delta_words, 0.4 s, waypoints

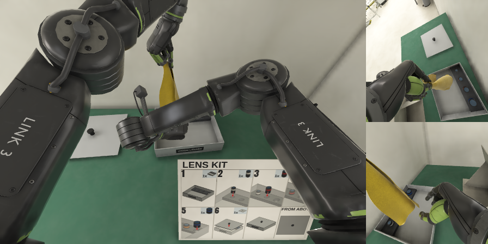R -29 399 373, -7 71 70, 100 1 10, 21, tips 15 22 125, 15 72 126, 6 43 74, -10 40 66, -21 39 60. L -51 230 477, 27 95 14, 91 -30 28, 0, tips 12 -39 125, 18 -53 126, 7 -45 63, -10 -43 56, -22 -42 51. Base. Camera 619, 0 73 68, 100 0 0

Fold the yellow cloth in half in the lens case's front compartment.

R down 10 away 20 tipaway 0 open 1t501499500i500500500m500500499l500500499 L right 0 tipaway 0t504486496i501514495m500500500r500500500l500500500 B500500500
